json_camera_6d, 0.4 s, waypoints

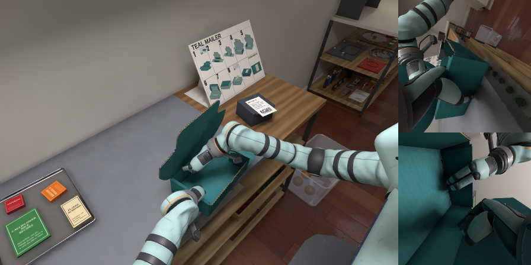R -39 117 842, -54 27 80, -63 49 -60, 0, tips 18 37 67, 15 39 104, 5 36 63. L -27 216 801, -29 44 85, -63 58 -51, 6, tips 12 -31 104, 17 -49 105, 3 -49 104. Base. Camera 1575, 0 -73 -68
{"right": {"position": [-0.039, 0.117, 0.842], "rotation": [0.556, 0.826, 0.094, -0.633, 0.493, -0.597], "gripper": 0.000, "thumb": [0.018, 0.037, 0.067], "index": [0.015, 0.039, 0.104], "middle": [0.005, 0.036, 0.063]}, "left": {"position": [-0.027, 0.216, 0.801], "rotation": [0.719, 0.685, -0.114, -0.633, 0.579, -0.514], "gripper": 0.006, "thumb": [0.012, -0.031, 0.104], "index": [0.017, -0.049, 0.105], "middle": [0.003, -0.049, 0.104]}, "base": [0.000, 0.000, 0.000]}

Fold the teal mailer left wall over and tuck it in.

{"right": {"position": [-0.040, 0.117, 0.842], "rotation": [0.556, 0.826, 0.093, -0.633, 0.493, -0.597], "gripper": 0.000, "thumb": [0.018, 0.038, 0.068], "index": [0.014, 0.040, 0.105], "middle": [0.005, 0.036, 0.062]}, "left": {"position": [-0.026, 0.225, 0.809], "rotation": [0.719, 0.686, -0.114, -0.634, 0.579, -0.512], "gripper": 0.000, "thumb": [0.014, -0.036, 0.102], "index": [0.018, -0.047, 0.104], "middle": [0.003, -0.048, 0.104]}, "base": [0.000, 0.000, 0.000]}
